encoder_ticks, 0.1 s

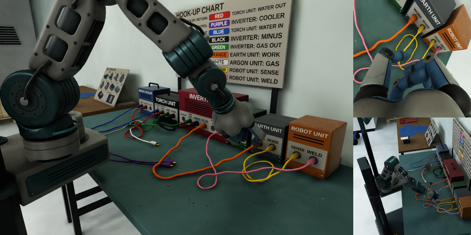R joints 124 -66 25 117 -26 3 59, 345 -467 141, 64 -21 -74, -30 -95 0, 26, tips 0 -22 158, -12 0 129, 0 23 157, 23 0 97. Torso joints 598. Base. Camera -284 -629 391, 81 52 -28, 53 -84 -2
3458,1297,2335,3375,1755,2081,2721,26,0,-22,158,-12,0,129,0,23,157,23,0,97,598,0,0,2048

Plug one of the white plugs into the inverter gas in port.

3458,1296,2339,3378,1757,2074,2720,26,0,-22,158,-12,0,129,0,22,157,24,0,99,597,0,0,2048
